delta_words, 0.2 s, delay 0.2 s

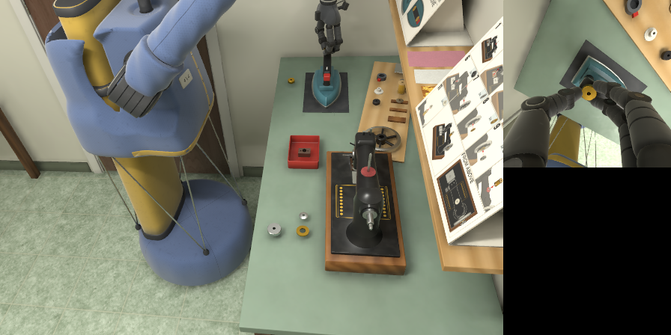R 204 866 1497, 0 100 1, 40 1 -92, 15, tips 0 -19 175, 15 19 177, -15 17 177. Base. Camera 1801, -7 70 71, 100 9 0

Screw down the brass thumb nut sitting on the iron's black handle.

R right 3 cw 49 close 14t500517493i500485495m500489497 B500500500
